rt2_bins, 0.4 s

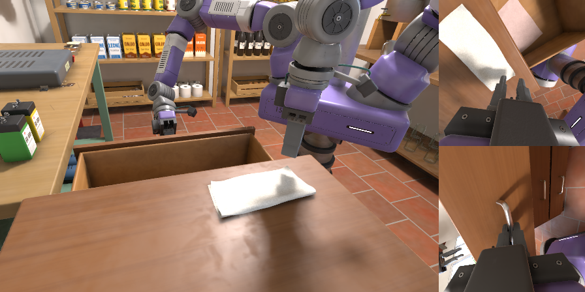R 332 -375 701, 61 61 -50, -35 -35 -87, 10. L 404 -37 884, 0 0 -100, -100 -4 0, 23. Camera 835 11 1137, -76 -35 -54, -45 89 6

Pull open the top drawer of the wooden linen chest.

0 93 94 128 127 129 128 255 128 128 128 128 128 128 192
